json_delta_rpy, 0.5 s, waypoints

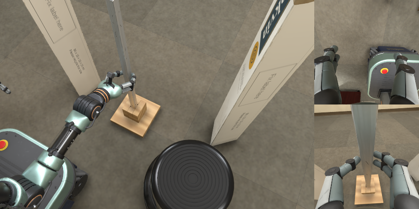R 601 -231 413, 91 -3 -40, -3 -100 1, 29, tips 0 -23 145, 12 23 146, -12 23 146. L 329 238 387, 0 0 -100, 0 -100 0, 126, tips 0 75 145, 12 -74 147, -12 -74 147. Camera 192 -593 1243, 38 21 -90, 47 -88 -1

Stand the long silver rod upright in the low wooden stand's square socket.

{"right": {"position": {"x": -67.6, "y": 2.4, "z": 32.0}, "rotation": {"roll": 0.0, "pitch": 0.1, "yaw": 0.0}, "grip": 0.94, "thumb": {"thumb_x": 0.0, "thumb_y": -50.4, "thumb_z": 0.7}, "index": {"index_x": 0.0, "index_y": 47.9, "index_z": 0.5}, "middle": {"middle_x": 0.0, "middle_y": 47.8, "middle_z": 0.5}}, "left": {"position": {"x": 0.0, "y": -0.5, "z": 0.5}, "rotation": {"roll": 0.0, "pitch": -0.1, "yaw": 0.0}}}
